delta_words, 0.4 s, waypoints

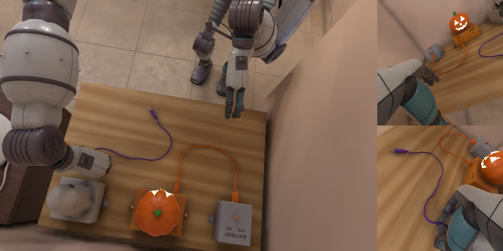R -232 761 113, -34 94 4, 91 34 -25, 0, tips 24 44 132, 27 69 135, 9 56 78. L 195 731 343, 1 99 -16, -6 17 98, 119, tips 21 14 152, 30 -130 154, 6 -130 154. Base. Camera 793, 8 95 30, 100 -9 0

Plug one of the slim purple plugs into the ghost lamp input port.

R left 2 near 4 tipaway 0 open 1t502510496i502488493m500499501 L right 0 B500500500
